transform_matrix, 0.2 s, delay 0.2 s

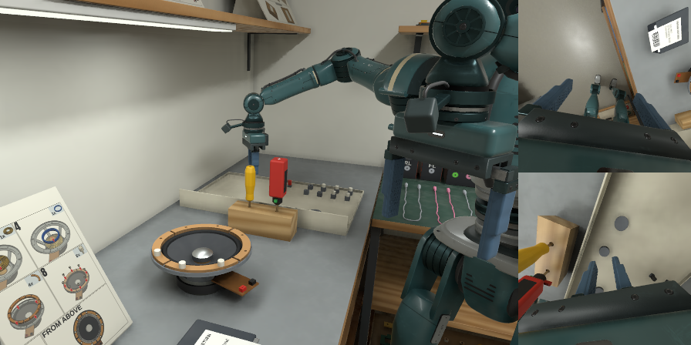R 184 -674 147, 1 4 -100, -31 -95 -4, 28. L 457 120 336, 0 0 -100, 0 -100 0, 110. Base. Camera 852 353 524, -53 -79 -30, -83 55 2
right matrix: 0.951 -0.310 0.008 0.184 -0.310 -0.950 0.036 -0.674 -0.004 -0.037 -0.999 0.147; gripper: 0.028
left matrix: 1.000 0.000 0.000 0.457 0.000 -1.000 -0.001 0.120 0.000 0.001 -1.000 0.336; gripper: 0.110
base: 0.000 0.000 0.000

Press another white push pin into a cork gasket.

right matrix: 0.946 -0.323 0.003 0.091 -0.323 -0.945 0.038 -0.679 -0.009 -0.037 -0.999 0.130
left matrix: 1.000 0.000 0.001 0.457 0.000 -1.000 0.000 0.120 0.001 0.000 -1.000 0.335
